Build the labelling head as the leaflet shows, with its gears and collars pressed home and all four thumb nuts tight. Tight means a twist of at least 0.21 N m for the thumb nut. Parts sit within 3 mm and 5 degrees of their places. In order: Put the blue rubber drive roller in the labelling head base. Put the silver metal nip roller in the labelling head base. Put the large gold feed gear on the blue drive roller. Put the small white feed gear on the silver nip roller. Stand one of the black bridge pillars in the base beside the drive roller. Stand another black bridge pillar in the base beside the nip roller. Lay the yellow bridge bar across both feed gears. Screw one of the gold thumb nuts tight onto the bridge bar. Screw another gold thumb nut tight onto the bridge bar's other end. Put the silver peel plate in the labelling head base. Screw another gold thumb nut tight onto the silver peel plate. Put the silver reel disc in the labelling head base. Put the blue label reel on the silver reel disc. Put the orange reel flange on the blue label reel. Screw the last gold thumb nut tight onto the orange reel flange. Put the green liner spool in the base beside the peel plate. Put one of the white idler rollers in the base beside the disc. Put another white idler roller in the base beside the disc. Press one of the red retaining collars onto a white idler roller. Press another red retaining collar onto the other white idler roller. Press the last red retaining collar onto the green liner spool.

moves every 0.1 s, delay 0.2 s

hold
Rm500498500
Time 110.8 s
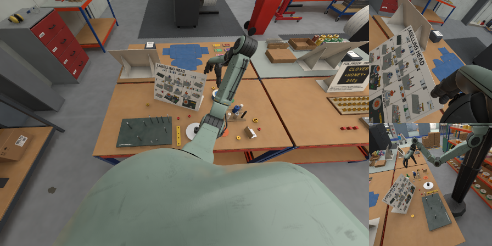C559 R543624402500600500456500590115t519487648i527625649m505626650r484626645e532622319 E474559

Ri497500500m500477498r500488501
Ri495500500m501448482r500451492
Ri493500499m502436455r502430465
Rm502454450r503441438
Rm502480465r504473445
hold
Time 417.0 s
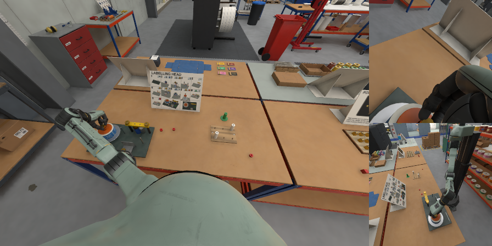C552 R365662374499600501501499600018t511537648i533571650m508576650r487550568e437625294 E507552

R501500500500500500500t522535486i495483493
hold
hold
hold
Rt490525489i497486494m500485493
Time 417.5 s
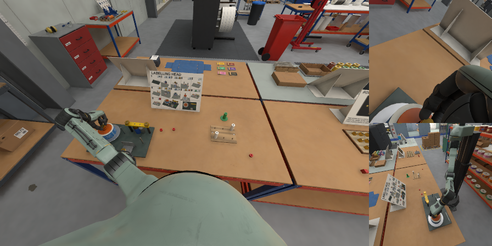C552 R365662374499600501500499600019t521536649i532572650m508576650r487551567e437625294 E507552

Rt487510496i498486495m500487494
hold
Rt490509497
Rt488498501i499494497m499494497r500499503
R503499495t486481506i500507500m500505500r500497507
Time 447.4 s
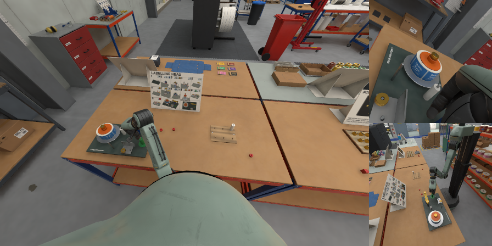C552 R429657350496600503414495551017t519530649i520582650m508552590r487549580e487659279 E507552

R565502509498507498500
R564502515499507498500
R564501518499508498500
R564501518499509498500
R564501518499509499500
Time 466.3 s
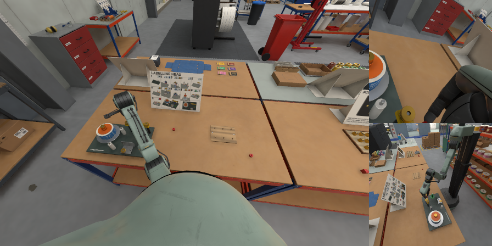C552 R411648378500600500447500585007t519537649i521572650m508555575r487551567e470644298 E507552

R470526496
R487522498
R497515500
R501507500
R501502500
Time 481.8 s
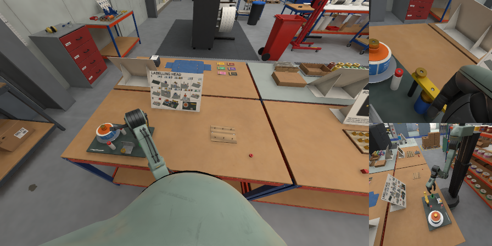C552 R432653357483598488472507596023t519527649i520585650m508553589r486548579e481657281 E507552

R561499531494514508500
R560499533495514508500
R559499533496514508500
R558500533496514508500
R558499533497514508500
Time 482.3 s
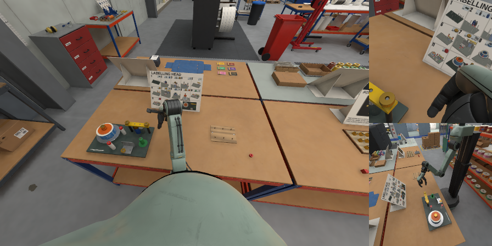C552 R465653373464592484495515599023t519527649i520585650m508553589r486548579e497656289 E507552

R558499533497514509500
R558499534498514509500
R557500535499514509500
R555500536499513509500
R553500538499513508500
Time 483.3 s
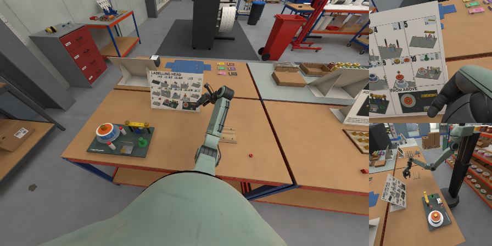C552 R526651415430571503535530589023t519527649i520585650m508553589r486548579e527639309 E507552

R523513532502508503500
R519519528502508503500
R515528522501507503500
R511538517501507503500
R506537510501506502500
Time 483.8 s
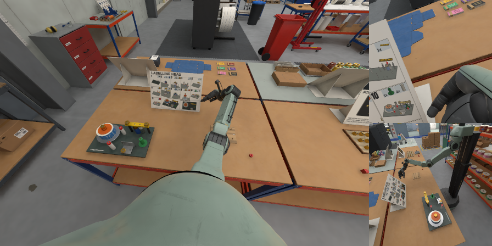C552 R540658434424563515544533583023t519527649i520585650m508553589r486548579e536625319 E507552

R501526505501504501500
R498515502
R498507500
hold
hold
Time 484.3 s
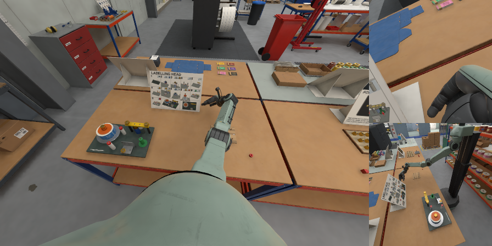C552 R543671438423560520548534581023t519527649i520585650m508553589r486548579e538621322 E507552

hold
hold
R499500500
hold
R499500500
hold
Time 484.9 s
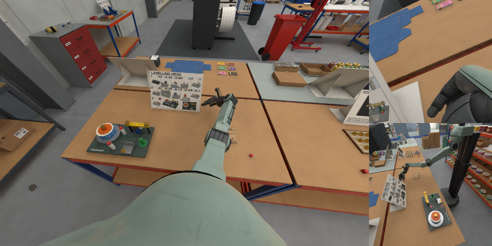C552 R543672438423560521549534581023t519527649i520585650m508553589r486548579e538622321 E507552

hold
R499500500t500501500i500498500
R494500502t500504500i500495500
R489500503t500505500i500494500
R483501504t500505500
R479501505t500501500i500497500
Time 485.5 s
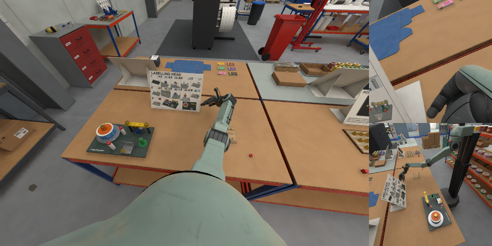C552 R541672438423560521548534581019t519529649i520582650m508553589r486548579e537622321 E507552

R481501505t501505499i501493498m500500499r500500499
R487501504t500502500i500499500m499500500r500500501
R493501502i500501500
R498500500m500500501r500500501
hold
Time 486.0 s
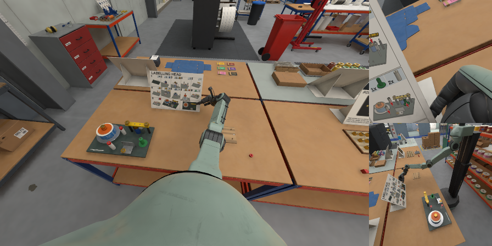C552 R532673441423561521548534581011t520534648i521576650m508552589r486548580e533624322 E507552

Rt500501500i500498500
Rt500505500i500495500
Rt500505500
Rt500505500i501495500
Rt500505500i501495500
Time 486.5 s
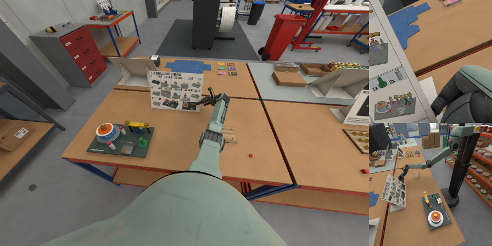C552 R532673441423561521549534581008t520536649i521575650m508553590r486548580e532624322 E507552

Rt500504500i501495500
Rt499504500i500495500
Rt499505500i500495500
Rt500505500i501495500
Rt500505500i500495500
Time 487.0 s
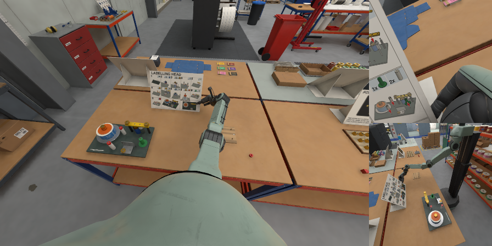C552 R532673441423560521549534581000t519543649i522568650m508553590r486548580e532624322 E507552

Rt501503499i501496499r500500499
Rt501508497i501491496m500500497r500501497
Rt501513495i502487494m500499496r500500496
Rt501514495r500500496
Ri502489496m500500496r500500497
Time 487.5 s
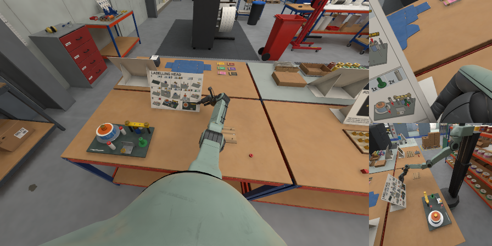C552 R532673441423560520548534581000t519545649i522564650m508553588r486549578e532624322 E507552

Rm500500496r500500497
Ri502488496m500500496r500500497
Rt502511496m500500496r500501497
Rm500500496r500501497
hold
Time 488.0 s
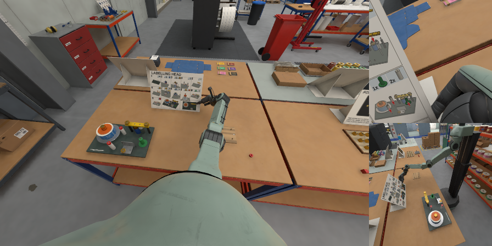C552 R532673441423560520548534581000t519547648i522564650m508552582r486549573e532624322 E507552

Rt502512496m500501497r500501497
hold
R501499500
Rm500501498r500502498
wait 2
R497500495
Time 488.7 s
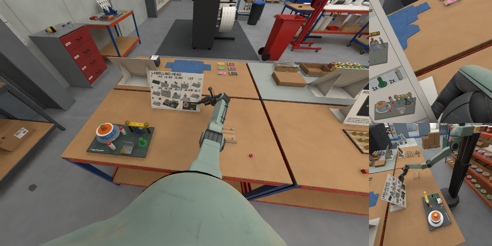C552 R532672441423560520548534581000t519546648i522564650m508553577r486551568e532624322 E507552

R495500490500501500500
R492500485
R490499483501501500500
R490500483501501500500
R489500483500501500500
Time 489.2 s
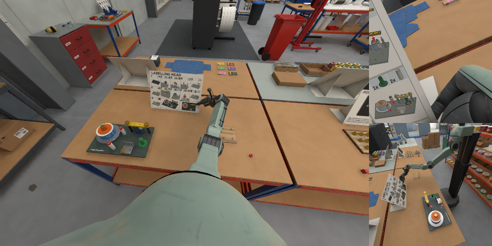C552 R530673437423561521549534580000t519546648i522564650m508554576r486552567e530630317 E507552

R489499483
R489500483
R488500483500501500500
R488500483
R488499484
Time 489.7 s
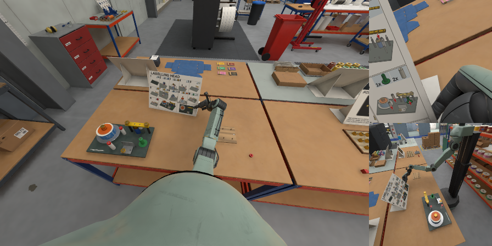C552 R524673427424561523551534579000t520546648i522564650m508554575r486552567e525641307 E507552

R488500484500500501500
R487500485500501501500
R487500485
R486499485500500500500
R486500484
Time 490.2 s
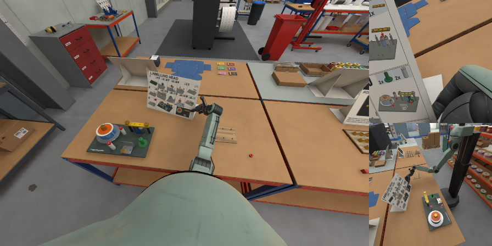C552 R517673418425561525553534578000t520546648i522564650m508554575r486552567e520649298 E507552

R487500485500501500500
R486500486
R485500486
R486499486500500501500
R489499489
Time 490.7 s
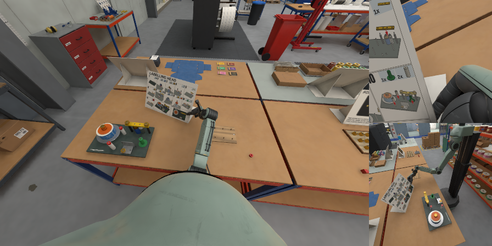C552 R510673410425561527555534577000t520546648i522563650m508554575r486552567e515655289 E507552

R491500492500500500500
R495500496
R498500498
hold
hold
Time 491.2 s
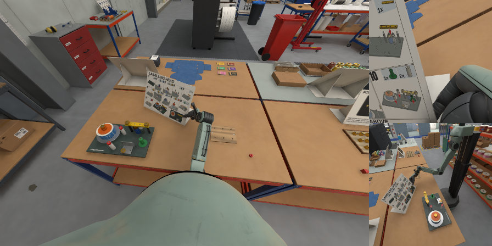C552 R504673405425561527555534576000t520546648i522563650m508554575r486552567e512657284 E507552

Rt500509497i502492497
R501500499t500503499i501497499
R502500499t500499500i500501500
R502499499
R504499497t500499500i499500500
R507499494t500499500i500500499
R513498491t500497500i500502500
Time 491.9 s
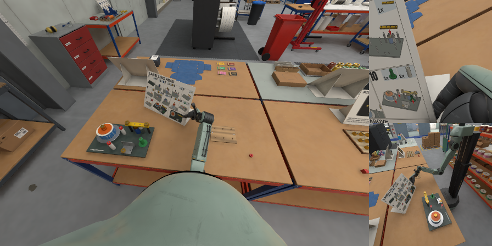C552 R504672404425560527555534577000t520545648i522566650m508554575r486552567e512658284 E507552

R518497488t500493500i499509499m500498503r500498504
R520498486t500490500i498514500m500499505r500497507
R519498486t499489500i498513500m500499509r500497508
R514499490m500500508r500498507
R509499494m500500504r500499505
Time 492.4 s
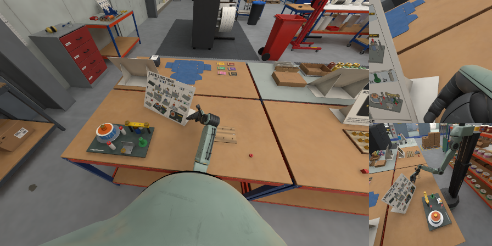C552 R512671399425561527555533577005t520538648i521573649m508553578r486550571e514659281 E507552

Rt500499500m500500503r500500504
Rm500500503
R500500500
Rm500500503
R501499499
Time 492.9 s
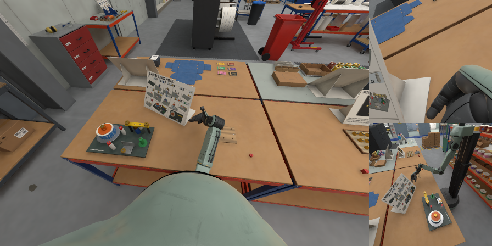C552 R516671396425560527555534577017t519531648i520581650m508552587r486548579e515659279 E507552

R503493498499500499500
R508488495499500498500
R521486486499499495500
R535487476498499492500
R545491470497498489500
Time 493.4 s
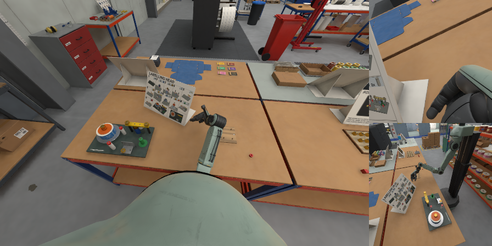C552 R520668393427563526556533576017t519531648i520581650m508552589r486548580e516659279 E507552

R551497466496497487500
R553501464496497486500
R553503464496497485500
R552504464495497483500
R552505465494496482500
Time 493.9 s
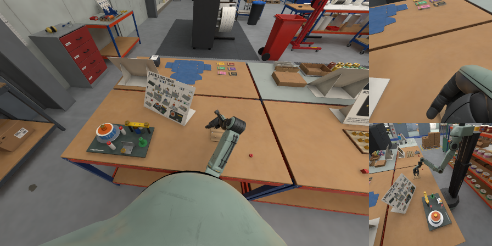C552 R547665375442579520560524577017t519531648i520581650m508552589r486548580e522659276 E507552

R552505465494496483500
R552505464495497483500
R553506464495497483500
R552507464495497483500
R552510465496498484500
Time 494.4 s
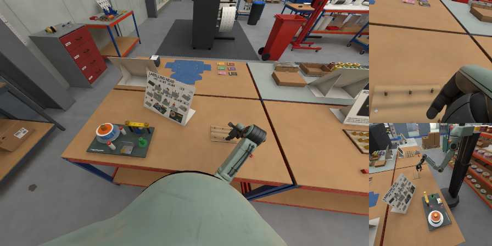C552 R577669355470595510561511579017t519531648i520581650m508552589r486548580e528659272 E507552

R551513465496498485500
R545516468496498488500
R537519474497498490500
R524519484498499493500
R511516493499500496500
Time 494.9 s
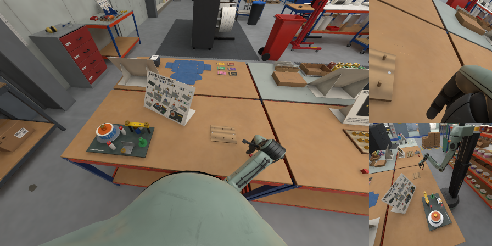C552 R605676336494600502559502581017t519531648i520581650m508552589r486548580e531659266 E507552

R504509498499500497500
R501503499
hold
hold
hold
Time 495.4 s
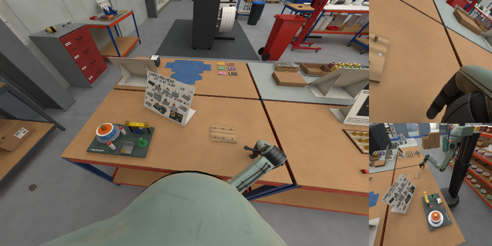C552 R610681332500600500558500581017t519531648i520581650m508552589r486548580e531660263 E507552

R500505501
R500509501
R500510501
R500510500t500501500
R500507500t500504500i500496500
R500503500
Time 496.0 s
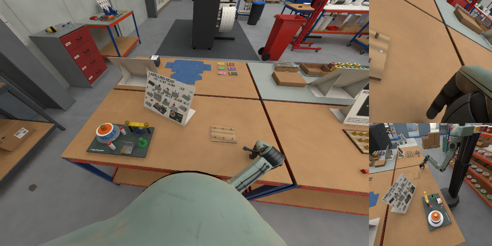C552 R610684333500600500558500581017t519531648i520581650m508552589r486548580e530660263 E507552

R500501500t500504500
R500501500t500503500i501496500
Rt500503500
Rt500503500i501496500
Rt500501500i500499500
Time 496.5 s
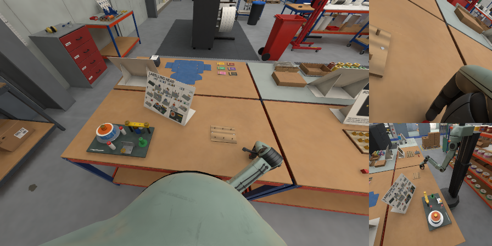C552 R610686333500600500558500581010t520536648i521577650m508552590r486548580e529661262 E507552

Rt500503499i500497499m500500499r500500499
Rt501508498i501492498m500500497r500500497
R500498500t501511497i502488497m500499496r500500496
R500495500m500500496
R500492500t501512497m500500496r500500497
R499490500i501489497m500500496r500500497
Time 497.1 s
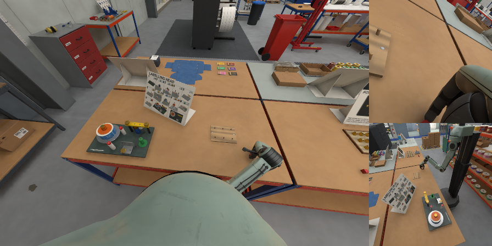C552 R610686333500600500558500581006t520538648i521574650m508552587r486549577e529661262 E507552

R493485500500499500500m500500496r500500497
R485481502500498500500m500500496r500501497
R470479504500497501500m500500496r500501497
R454480506500496501500
R444484506499495500500m500501497r500501497
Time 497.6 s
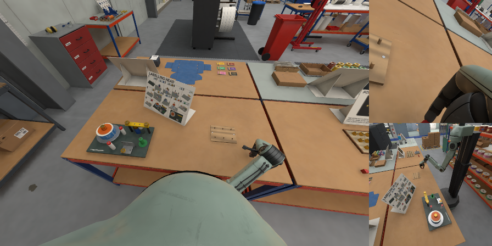C552 R607679333501600501557499582005t520538648i521574650m509552581r486549572e529660263 E507552

R440487507499495500500
R438489508500494501500
R437491507500493502500i502488496m500501499r500502499
R438492507500493501500
R438493508500493501500
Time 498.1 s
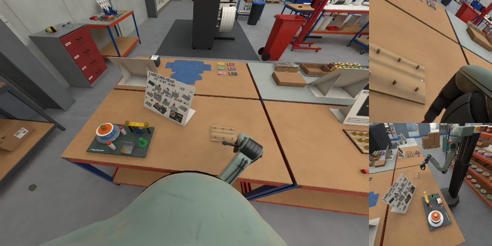C552 R577670337501600500550499587006t520538648i521574650m509553577r486550568e516664259 E507552

R437493508500493502500
R437493507500492502500
R440493507500492501500
R442494507499493501500
R443493507500493501500
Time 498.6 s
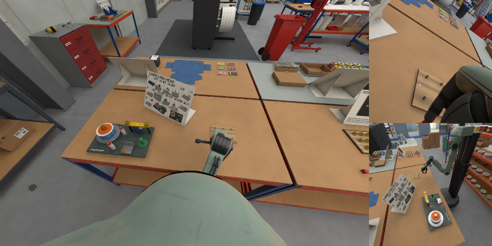C552 R542666341501600501538499593006t520538648i521574650m509554576r486552568e506665253 E507552

R443493507500492501500
R443494507500492501500
R443493507500493502500
R442493508500493502500
R441493508500493501500
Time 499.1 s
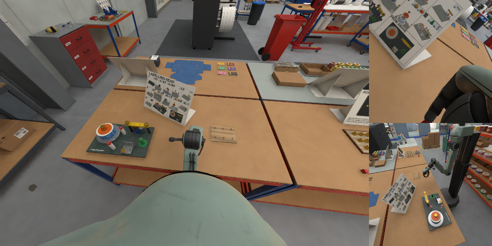C552 R510662345501600500525499597006t520538648i521574650m509554576r486552568e503665254 E507552

R439493508500493501500
R438493507500492501500
R437492508500492501500
R437493508499493501500
R437495508499494501500
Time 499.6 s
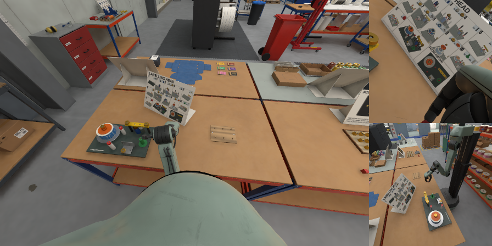C552 R477658349501600501512499599006t520538648i521574650m509554576r486552568e496664263 E507552

R436497508500494501500
R439500507501495501500
R447505506500496501500
R460510505500496501500
R477512503
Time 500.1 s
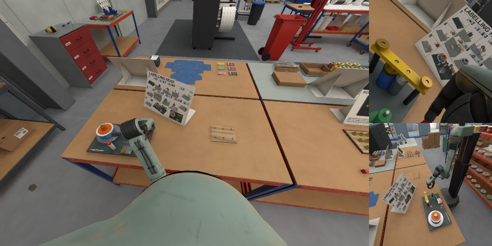C552 R443656353501600500501500600006t520538648i521574650m509554576r486552568e482659274 E507552

R490510501
R497506501
hold
R500501501500499501500
hold
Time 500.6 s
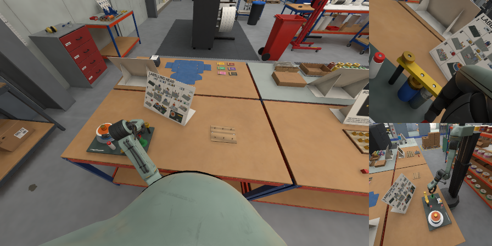C552 R431661355501600500497500600006t520538648i521574650m509554576r486552568e478658274 E507552

R500500500
hold
R500501499
R500503499
R500505499
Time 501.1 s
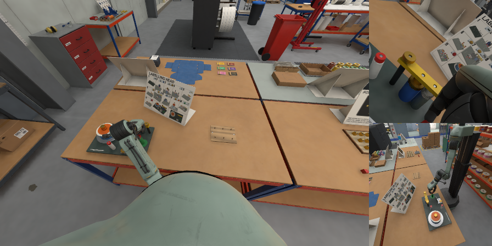C552 R430661355500600500496500600006t520538648i521574650m509554576r486552568e478659274 E507552

R500506499
R500506500
R500505500
R500503500
R500502500
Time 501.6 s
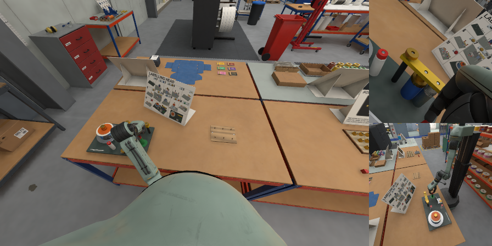C552 R430664355500600500496500600006t520538648i521574650m509554576r486552568e480659272 E507552

hold
hold
R500502500501500500500
R500505500
R500505499
